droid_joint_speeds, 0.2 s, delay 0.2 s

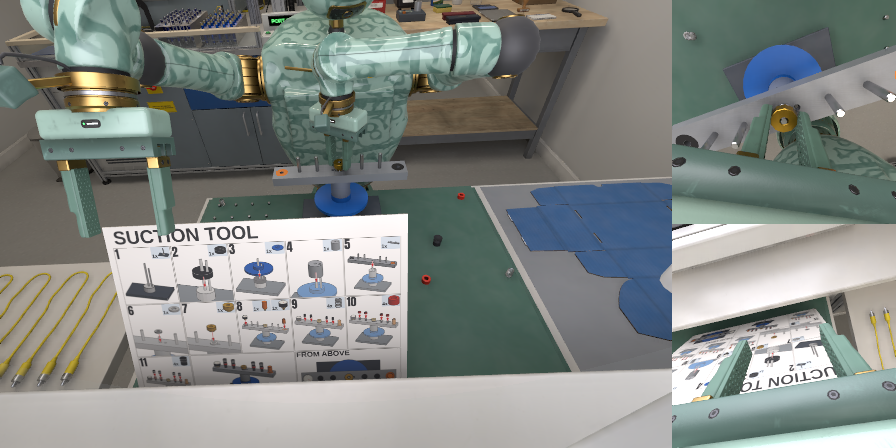R joints 134 26 -95 54 -121 103 -4, 722 -246 335, 50 -2 -87, -1 -100 2, 75. L joints 130 13 -90 114 -98 102 -145, 375 -6 176, 0 0 -100, -54 -84 0, 27. Torso joints 192. Base. Camera 986 -5 577, -72 -2 -70, 2 100 -5

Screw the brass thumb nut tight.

[0.00, 0.00, 0.00, 0.00, 0.00, 0.00, 0.00, 0.32, 0.00, 0.00, 0.00, 0.00, 0.00, 0.00, 0.00, 1.00, 0.000, 0.000, 0.000, 0.00]
